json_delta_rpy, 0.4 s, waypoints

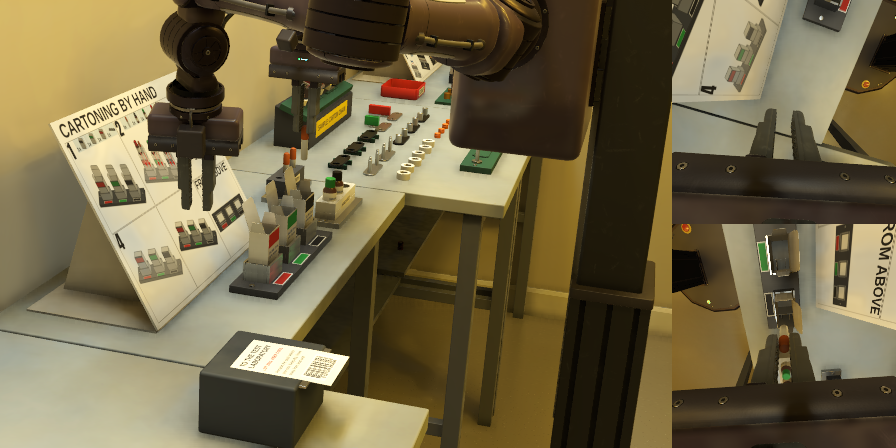R 387 -76 204, 0 0 -100, 100 0 0, 11. L 411 299 185, 4 -17 -98, -97 -23 0, 15. Base. Camera -101 1540 612, 24 -92 -32, -96 -27 6

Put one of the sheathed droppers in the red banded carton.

{"right": {"position": {"x": 0.4, "y": 159.2, "z": -33.6}, "rotation": {"roll": 0.3, "pitch": 0.1, "yaw": 0.1}, "grip": 0.08}, "left": {"position": {"x": 0.0, "y": 0.3, "z": 0.0}, "rotation": {"roll": 0.0, "pitch": 0.0, "yaw": 0.1}}, "base": {"forward": -0.1, "left": -0.1, "turn_left": 0.0}}
